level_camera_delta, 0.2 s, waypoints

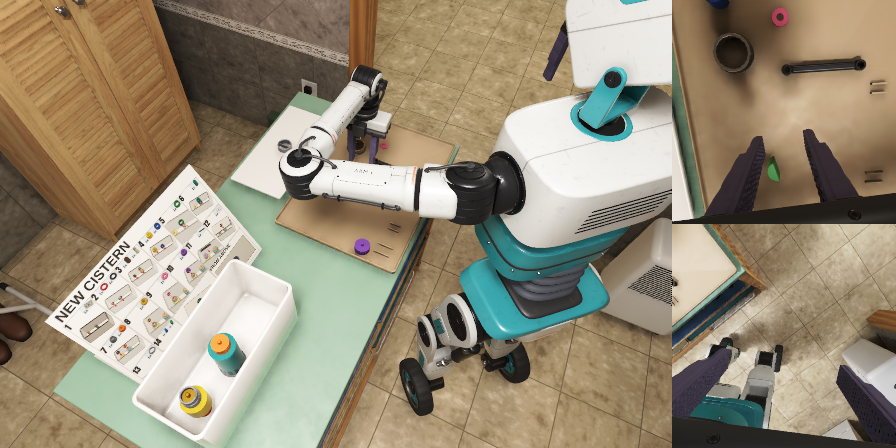R 557 670 884, 0 100 0, 95 0 30, 128. L 68 927 835, 0 100 -1, 93 -1 -38, 47. Base. Camera 1849, 0 83 55, 100 0 0

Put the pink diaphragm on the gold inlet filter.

R500500500500500500500 L525513545501500500500
